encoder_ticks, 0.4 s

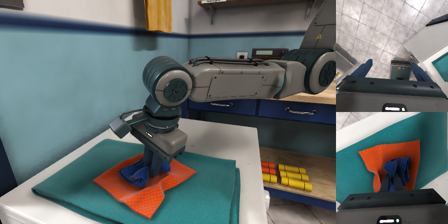R joints 31 0 63 -13 -88 -25, 686 -288 905, 10 -23 -97, 41 -88 25, 11. L joints 48 0 68 0 -116 0, 725 240 1109, 0 0 -100, 0 -100 0, 110. Torso joints 940. Camera 787 48 1167, -37 -86 -34, -92 40 -2
2405,2049,2769,1900,1042,1759,11,2593,2048,2823,2047,730,2048,110,940

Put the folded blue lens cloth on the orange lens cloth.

2405,2049,2768,1900,1043,1758,45,2593,2048,2823,2047,730,2048,110,940
